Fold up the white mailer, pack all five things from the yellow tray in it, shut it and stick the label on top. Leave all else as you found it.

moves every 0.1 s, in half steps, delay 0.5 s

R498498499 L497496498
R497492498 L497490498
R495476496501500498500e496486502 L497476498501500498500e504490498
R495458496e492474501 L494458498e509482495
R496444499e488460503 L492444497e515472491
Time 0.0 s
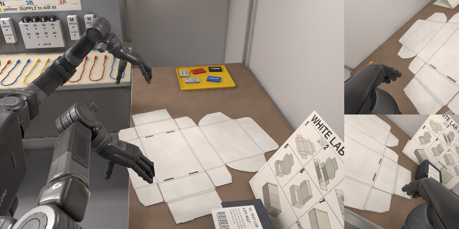C533 R470648402500600500600500505096t515488623i521606624m504606625r487607622l472604602e451605321 L464630508500600500400500495096t515512623i521394624m504394625r487393622l472396602e386631535

R497446498e488456503 L497446498e512466492
R500452497e488456503 L500450497500500500500e508462493
R500462497e489464501 L501460498e502468494
R500462497e490462503 L501460498e505468494
R501460498e490460503 L501460498e505466494
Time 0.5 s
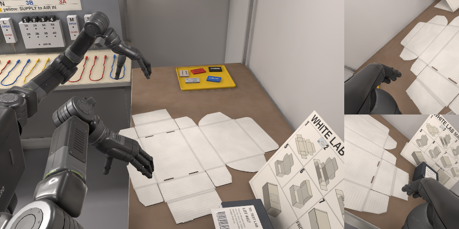C533 R469642402501600501600499505096t515488623i521606624m504606625r487607622l472604602e450602321 L463624508501600500400501495096t515512623i521394624m504394625r487393622l472396602e388629535

R500466497500500500500e493466502 L500466497e505470494
R500478497e496476502 L500478497e498478496
R500492497 L500492497499500502500
hold
hold
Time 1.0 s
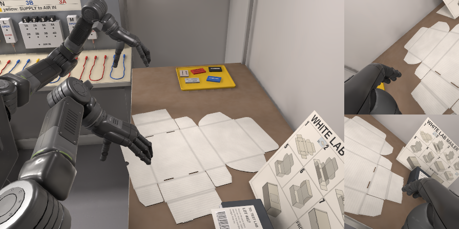C533 R469629402501600500600499505096t515488623i521606624m504606625r487607622l472604602e446589321 L464611508501600500400501495096t515512623i521394624m504394625r487393622l472396602e391618532

R498496499500500500500
hold
B501502501
B504509503
B509519505
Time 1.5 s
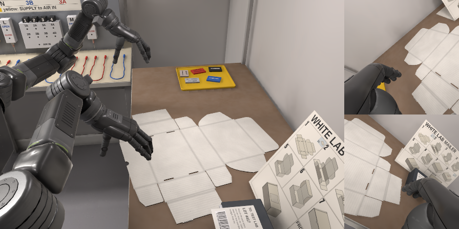C533 R470627402500600500600500505096t515488623i521606624m504606625r487607622l472604602e445586321 L464609508500600499400500495096t515512623i521394624m504394625r487393622l472396602e391616532

L502500507500500500500 B514529508
B518538511
B522545514
B524550516
B526554517
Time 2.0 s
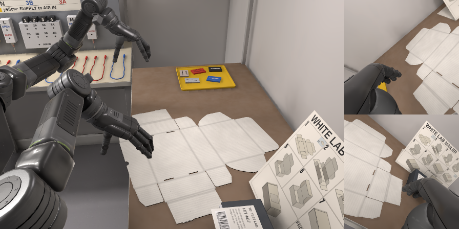C533 R470626404500600501600499506096t515488623i521606624m504606625r487607622l472604602e446586323 L464608510500600500400500494096t515512623i521394624m504394625r487393622l472396602e391616533

B526555516
B526555516
B524552515
B522547514
B519540512
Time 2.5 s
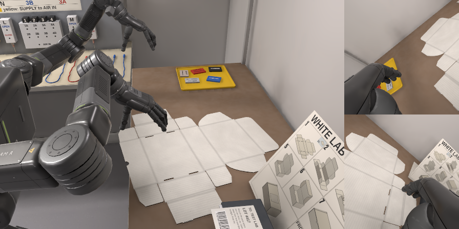C533 R481627438500600500599500512096t515488623i521606624m504606625r487607622l472604602e462586356 L469609545500600500401500489096t515512623i521394624m504394625r487393622l472396602e394616563

B515531510
B511522507
B506511504
hold
hold
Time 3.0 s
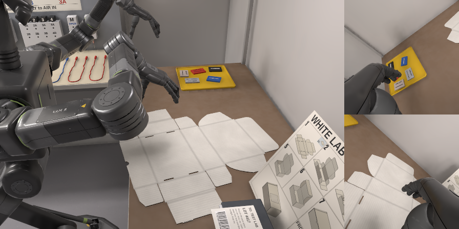C533 R489627474500600500599500517096t515488623i521606624m504606625r487607622l472604602e474586389 L472609579500600499401500483096t515512623i521394624m504394625r487393622l472396602e396616592

hold
hold
hold
L499500502
hold
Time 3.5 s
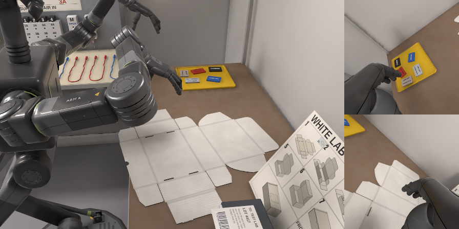C533 R491627481500600500598500518096t515488623i521606624m504606625r487607622l472604602e477586397 L472609586500600500402500482096t515512623i521394624m504394625r487393622l472396602e397616599

hold
R498498496 L498496496
Li499500500m500507500r500502500
Li497500500m500533494r500520501l501508504
Li495500500m501556473r501552487l503537506
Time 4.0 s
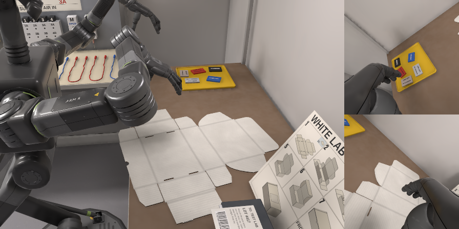C533 R491627481500600500598500518096t515488623i521606624m504606625r487607622l472604602e477586397 L472609586500600499402500482096t515512623i521394624m504394625r487393622l472396602e396616599

Li495500500m502552456r502563458l507561486
Lm502530460r502544447l506556458
Lm501509477r502516459l505528452
Lm500502492r501502485l501505470
Lm500501494r500500498l500499490
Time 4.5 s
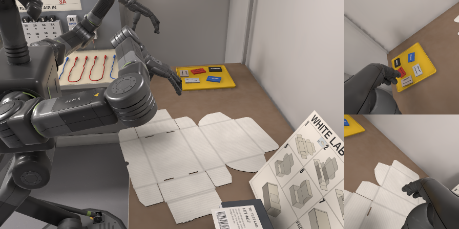C533 R491627481500600500598500518096t515488623i521606624m504606625r487607622l472604602e477586397 L472609586500600500402500482087t515512623i518394624m504426619r488416622l473407607e396616599

Lr500500498
Rm500499500 Lr500499497l500500498
Ri498500500m500488501r500494501l500499500 Lm500500499l500500499
Ri496500500m500457488r500467498l502482507 Lr500500498
Ri495500500m502442464r502438474l505451500
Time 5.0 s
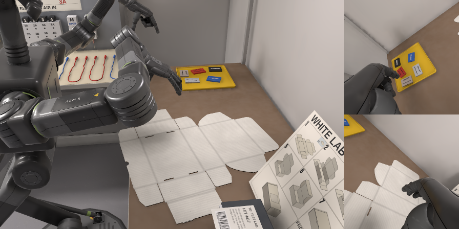C533 R491627481500600500598500518096t515488623i521606624m504606625r487607622l472604602e478586397 L472609586500600500402500482072t515512623i515395624m506456578r490460570l479461561e396616599

Ri496500500m502454454r502443453l507437475
Rm502478464r503467451l505454453
Rr502492471l503482460
Rm500498493l500499479
Rm500500495l501500496
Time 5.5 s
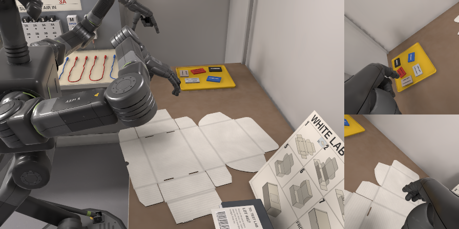C533 R491627481500600500598500518083t515488623i518606624m504565614r487572619l473585609e478586397 L472609586500600500402500482072t515512623i515395624m506457574r490460567l479461560e396616599

Rr500501495l501501496
R497498498
R494500498502500504500r500501497l500500498
R490504500504500508500r500500499
R484508500506500512500e499500494
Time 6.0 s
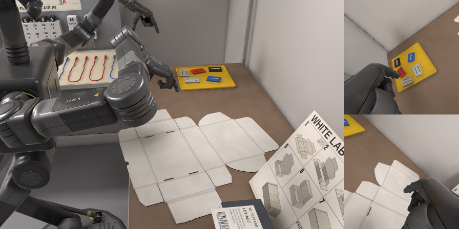C533 R491627481500600500598500518072t515488623i515605624m506543577r490539570l478538563e478586397 L472609586500600500402500482072t515512623i515395624m506457574r490460566l479461560e396616599

R479510501508500516500e498498496
R473512502509502520500l500501500e499502492
R468516502511502524500e500508490
R462514503515502530500e500510484
R455512505517504534500e498506483
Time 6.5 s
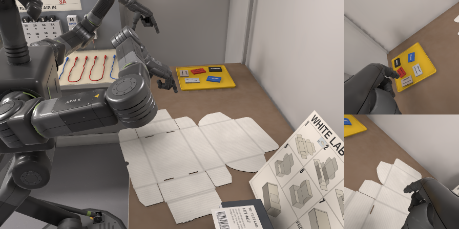C533 R489628481495600502598505519072t515488623i515605624m506544574r490540566l479538560e478586397 L472609586500600500402500482072t515512623i515395624m506457574r490460566l479461560e396616599

R451508507519506538500e498506480
R444506509519508543500e499512479
R441498510521510547500e498512480
R439492510523512551500e495510473
R437480512524516557500e495512471
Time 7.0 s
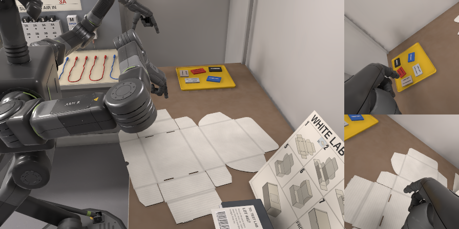C533 R479632483472595514595526518072t515488623i515605624m506544574r490540566l479539560e477588393 L472609586500600500402500482072t515512623i515395624m506457574r490460566l479461560e396616599

R439470513526520561500e495518471
R445458515526524564500e496516469
R452446516527528570500e494512469
R460436515526530574500e492516465
R474426513525534578500e490518467
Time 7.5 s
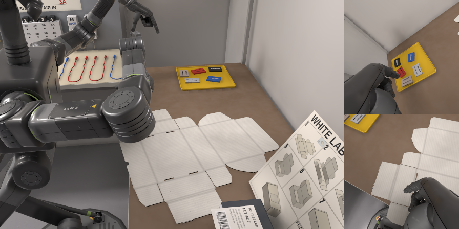C533 R462630488437569536577562518072t515488623i515605624m506544574r490540566l479539560e476591387 L472609586500600500402500482072t515512623i515395624m506457574r490460566l479461560e396616599

R493418512524536580500e489516466
R512414507521540583500e487520462
R532414502520542587500e485522460
R551418497519544592500e484522462
R570424489518544590500e483522464
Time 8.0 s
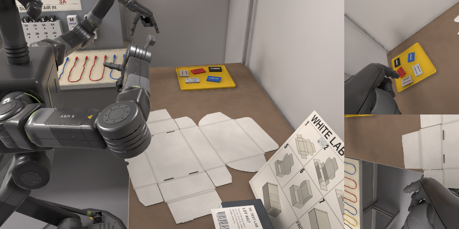C533 R451616493423517562537591521072t515488623i515605624m506544574r490540566l479539560e475594380 L472609586500600500402500482072t515512623i515395624m506457574r490460566l479461560e396616599

R586434479518544593500e482526465
R600448467517546595500e478530460
R610464454517546595500e475530460
R617478442517546595500e472532458
R616496431515544594500e469534455
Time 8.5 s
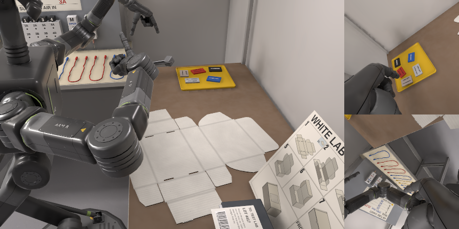C533 R462589495472452583467586539072t515488623i515605624m506544574r490540566l479539560e470599368 L472609586500600500402500482072t515512623i515395624m506457574r490460566l479461560e396616599

R617514419516544592500e466534456
R612530410515546588500
R605544402510548587500
R592558397507546585500e466530468
R578572391503544584500e467528471
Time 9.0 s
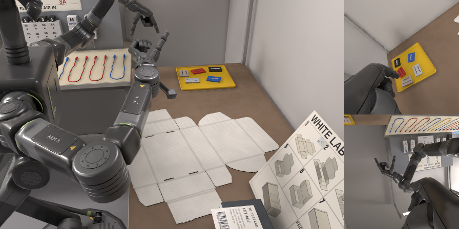C533 R491581485545449573436538567072t515488623i515605624m506544574r490540566l479539560e465604360 L472609586500600500402500482072t515512623i515395624m506457574r490460566l479461560e396616599

R559580393498540580500e470526476
R536582396495536577500e472522478
R513578406493530571500e473516479
R493574413491522567500e475514483
R474564423490514564500e478512485
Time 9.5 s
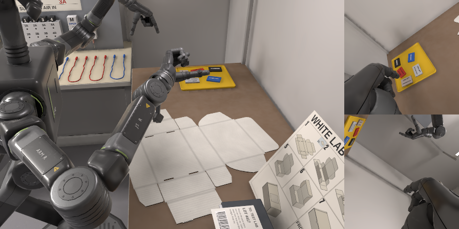C533 R523597456593509536466483592072t515488623i515605624m506544574r490540566l479539560e454613348 L472609586500600500402500482072t515512623i515395624m506457574r490460566l479461560e396616599

R462556432490508561500e482510488
R452546439489504555500e483508489
R445534444490500551500e483506489
R440526450493496548500e485506490
R439516454494492543500e486506492
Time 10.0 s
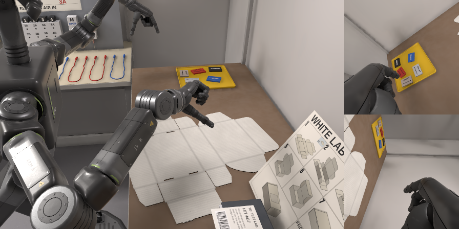C533 R524620431573567512503479598072t515488623i515605624m506544574r490540566l479539560e447618343 L472609586500600500402500482072t515512623i515395624m506457574r490460566l479461560e396616599

R438510459495490539500e488504493
R442504464496488535500e489504494
R445500467496488530500e489504494
R452496470497488526500e491502495
R457494474498490522500e492502497
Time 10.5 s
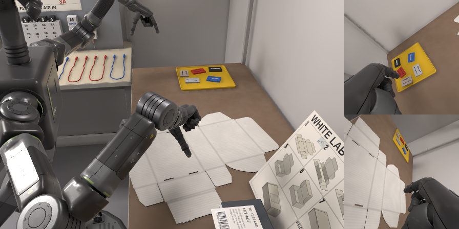C533 R508630416536593507508489599072t515488623i515605624m506544574r490540566l479539560e442620340 L472609586500600500402500482072t515512623i515395624m506457574r490460566l479461560e396616599

R463492479498490519500e494504498
R469494481499490514500e498500499
R476494486500492513500e497500498
R483496489500496510500e498502499
R491494493499498504500
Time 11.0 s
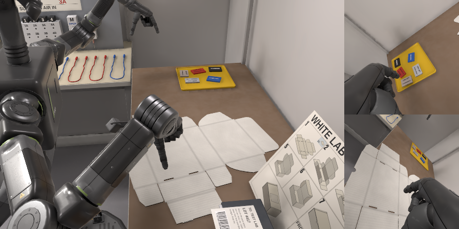C533 R494631408512599507501493600072t515488623i515605624m506544574r490540566l479539560e439620338 L472609586500600500402500482072t515512623i515395624m506457574r490460566l479461560e396616599

R495498496
hold
hold
hold
hold
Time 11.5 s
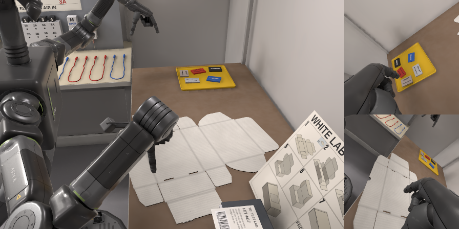C533 R487630404500600507495493600072t515488623i515605624m506544574r490540566l479539560e438620337 L472609586500600500402500482072t515512623i515395624m506457574r490460566l479461560e396616599

R500516500t500502501i500494502 L496508482500506500500t500498501i500506502
R499536502t500507502i500488502 L494520462500514500500t500493502i500513502
R497558500t500512501i500484499 L490534441498520499500t500488501i500517498
R498574499t500513501i500488497 L487542426500526497500t500487501i500512496
R500588500i500491490 L486550415500530497500t500490500i500509489
R500594500500498500500t500506497i500490484 L485552409498534499500i501510484
R500586500t500507492i501491486 L486554408498534499500i500508489
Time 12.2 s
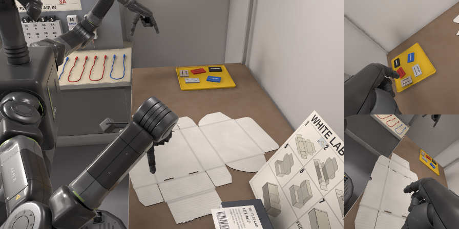C533 R487631404500600507495493600071t515488623i515605624m506544574r490540566l479539560e437620337 L472609584500600500401500483071t515512623i515395624m506457574r490460566l479461560e396616599

R500574500t500510485i500497493 L488554406498534499500t500500497i500503492
R500554500t500510484i500499497 L488554406497534498500t500496494i500501498
R500534500t500504491 L486554408497534498500t501490486
R500516500t500502498i500500499 L485554406498534499500t501489484i500500499
Rt500503500i500496499m500500499r500500499l500500499 L485554409498534499500t501490496i501505499m500500499r500500499l500500499
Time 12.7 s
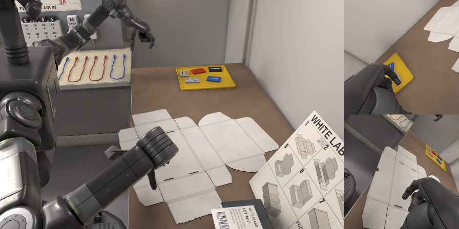C533 R487651404500600507494493600045t515503624i515582616m506544574r490540566l479539560e431622334 L468621565502600500400502508043t515496626i515418615m506457574r490460566l479461560e390620600

Rt500502498i500499500m501500500r499500500l500499500 L486556408498534499500t499504503i500501500m500499500r500500499l501500500
Rt500503499i500498500l500500499 L488554409498534499500t500500497r499500500l501500500
Rt501500498i500502500m500500501r500500501l501500500 L486554408497532498500t499497496i500503499m501500500r500500499l500499500
Ri500501500 L486554408497532498500t500488494i501509497m500500497r500500497l500500498
L485554409500534497500t500499496i500498500m500501500r501500500l500500501
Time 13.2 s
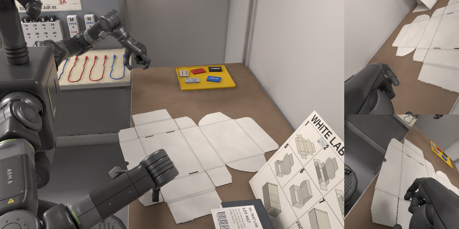C533 R487665404499600507494493600032t516514609i516578607m506544574r490540566l479539560e429623334 L465636540503600498408503538032t516486613i516422608m506457574r490460566l479461560e393627598

L485552409500534497500m500500501r500500501l500500501
L487548416498530499500i499493502
L489542427498526499500
L491532447498520499500t500501500
L493522467498514499500
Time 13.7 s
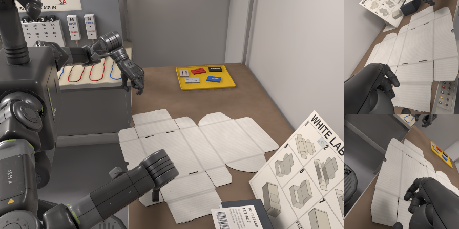C533 R487665404500600507494493600029t516517607i516577607m506544574r490540566l479539559e429623334 L461652512504600496426505567021t516479609i517430606m506456572r490460564l479461558e407643589

L497510485
hold
hold
hold
hold
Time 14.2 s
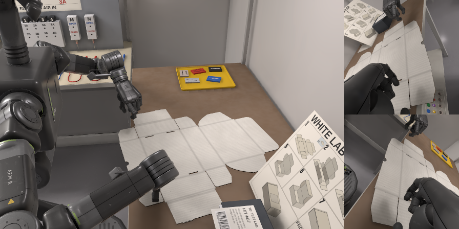C533 R487665404500600507494493600029t516517607i516577607m506544575r490540566l479539559e429623334 L458664493504600495444506582029t516483607i516423608m506456574r490460566l478461560e415653579

hold
R499498504 L499498504
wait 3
R499510502 L500510500
R498522503 L500524500
R498536503 L501538498
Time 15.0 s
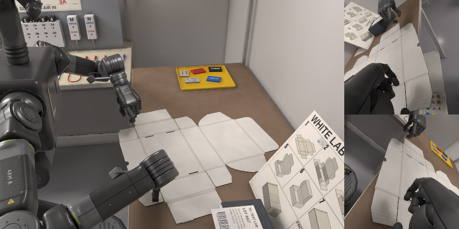C533 R487665404500600507494493600029t516517607i516577607m506544575r490540566l479539559e429624334 L458664492504600494445507583029t516483607i516423608m506456574r490460566l478461560e415653579

R498542503500502500500 L500544497
R498540503 L500540497
R500532503 L501532498
R500522503 L501524498
R499516504 L501516498
